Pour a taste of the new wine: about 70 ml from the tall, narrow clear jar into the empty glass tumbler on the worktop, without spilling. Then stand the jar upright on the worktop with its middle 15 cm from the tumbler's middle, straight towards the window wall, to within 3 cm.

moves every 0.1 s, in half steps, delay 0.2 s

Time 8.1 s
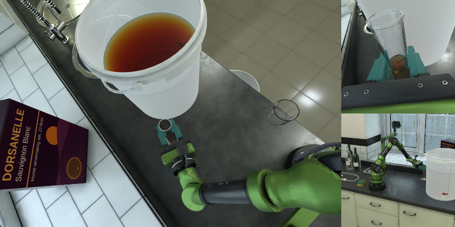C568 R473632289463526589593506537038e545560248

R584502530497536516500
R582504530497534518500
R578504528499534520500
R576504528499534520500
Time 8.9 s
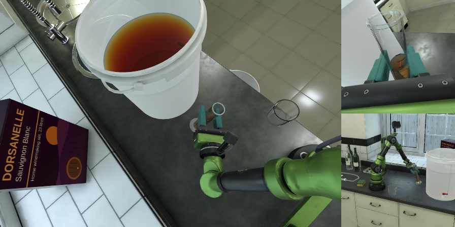C568 R509634301504524597594533488038e550556251

R568506531506530522500
R564506529508530522500
R562506530510530521500
R562506530510530521500
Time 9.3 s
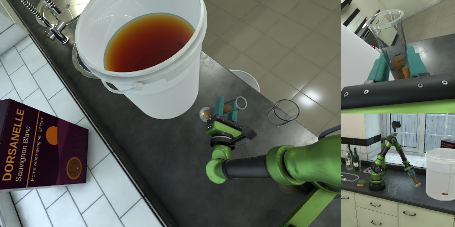C568 R524635308523523595581549469038e551556254

R562506530512530521500
R560508528513528519500
R560508528513528519500
R558508528515528519500
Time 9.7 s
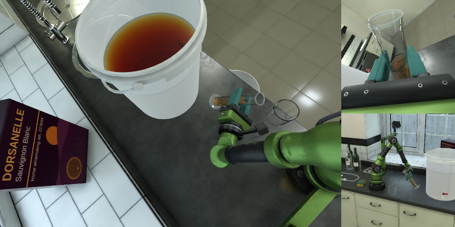C568 R538637314541520589564564457038e551556258

R558510526517528519500
R560512524517528519500
R560512524517528517500
R558514524519526515500
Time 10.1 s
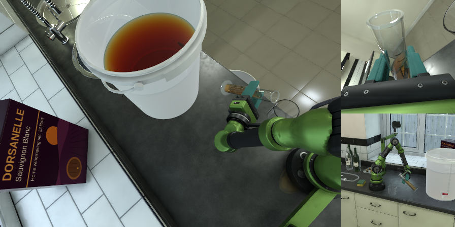C568 R551639320556516581544577454038e548558262

R558516522517522513500
R551516518513516509500
R537512511506508506500
R521508507502504504500
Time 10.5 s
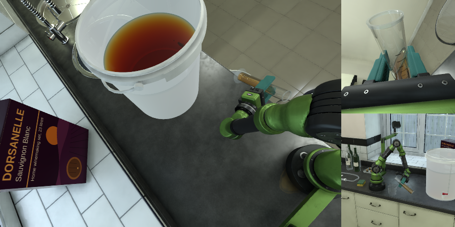C568 R564642325569512571527587459038e546561269

hold
hold
hold
R498500500508498503500
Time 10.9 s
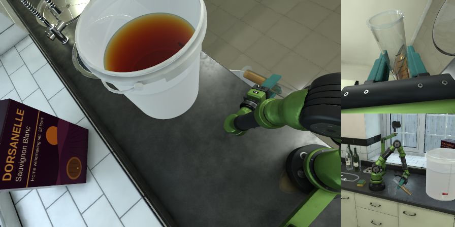C568 R568644327571513569524588459038e546562271

R498502500515498507500
R500502500517500511500
R500500500519500513500e495506508
R500498500521500514500
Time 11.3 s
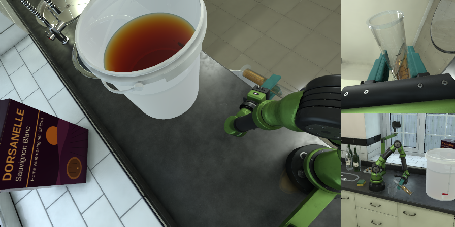C568 R567644327570510571521592466038e545563271

R500498500521500512500
R500498500519500511500
R500498500513500509500
R500498500508500505500
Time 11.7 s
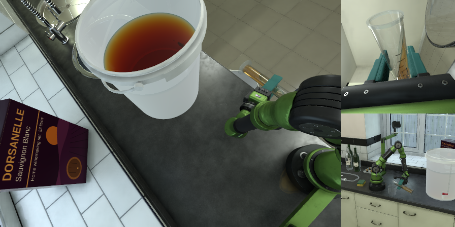C568 R568644327569506572512597480038e543565272

R500498500506500504500
R500500500506500504500
R500500500506500504500
R500500500506500504500
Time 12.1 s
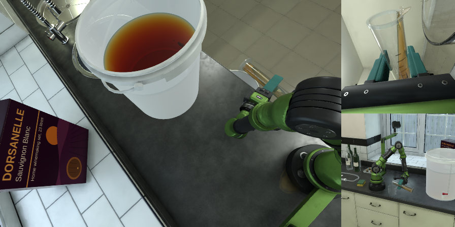C568 R568643327569504572508599487038e542566272

R500498500504500504500
R498498502504500502500
R500500500504500502500
R500500500504500504500
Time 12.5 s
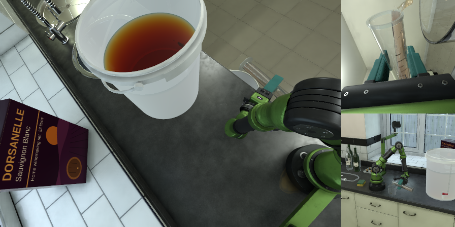C568 R568643327569503573506599491038e542566272

R500500500504500504500
R500500500504500502500
R500498500504500502500
R500498500
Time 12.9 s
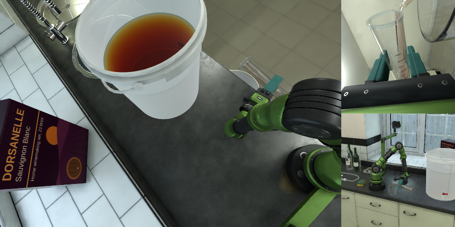C568 R567643327569502573504600494038e541567272

R500500500502500502500
R500500500504500502500
R500500500504500502500
R500498500502500502500
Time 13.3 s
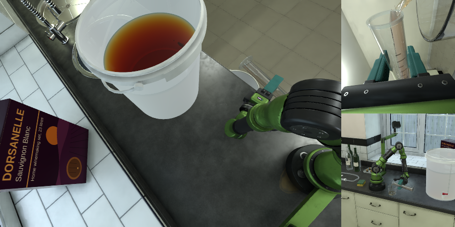C568 R567643327569501573503600496038e541567272

R500498500502500502500
R500500500502500502500
R500500500502500502500
R500500500502500502500
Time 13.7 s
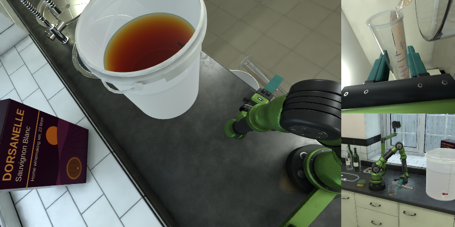C568 R567643327569501573501600498038e541567272

hold
R500500500502500500500
hold
R500500500502500502500
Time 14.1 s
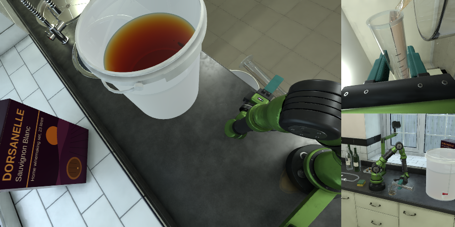C568 R567643327569500573500600499038e541567272

hold
hold
hold
hold
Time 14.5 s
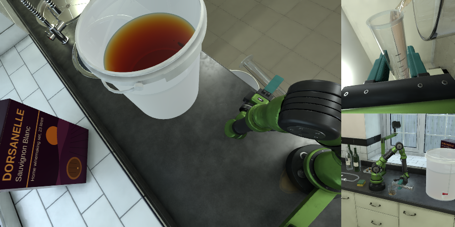C568 R567643327569500573500600500038e540568272

hold
R500500500496500498500
R500500500490500495500
R500500500483500489500
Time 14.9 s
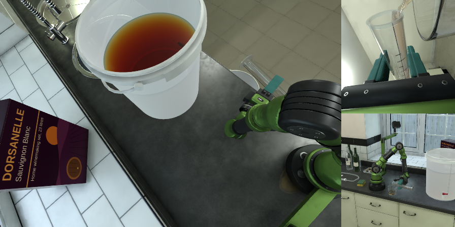C568 R567643327569500573500600500038e540568272

R500500500475500484500
R500498500470500480500
R498494498470500480500
R490486499470500480500
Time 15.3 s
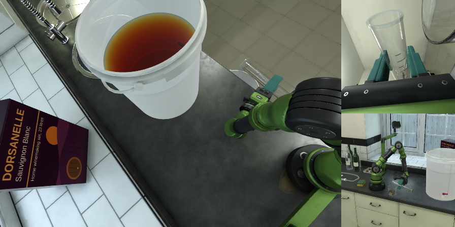C568 R567643327569505572510598484038e542566272

R480480497468500480500
R469476494469498482500
R459472489471498482500
R452472477470498480500
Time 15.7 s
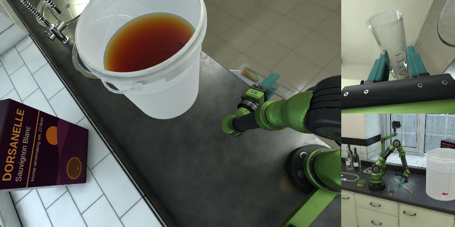C568 R564640326570512570524589461038e546561270

R450474470470496478500
R449480458468496478500
R450486446468496480500
R457492433470496480500
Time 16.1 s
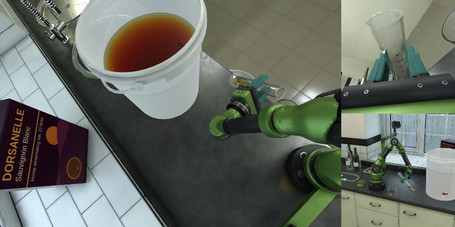C568 R554634321571518569537573443038e550558265

R468498424470496478500
R482502419470496478500
R494502418470498478500
R504504421470498478500
